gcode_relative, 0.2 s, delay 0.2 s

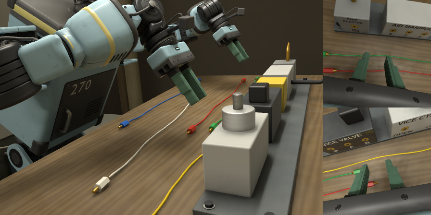R 570 -195 103, 54 -1 -84, -3 -100 0, 34. L 559 296 117, 57 -8 -82, -14 -99 0, 31. Base. Camera 804 -784 263, -46 84 -27, 89 45 -9

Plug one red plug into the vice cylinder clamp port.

T1 G91 G1 X-2.2 Y1.8 Z-3.6 A-0.2 B1.1 C-5.7 S33.9
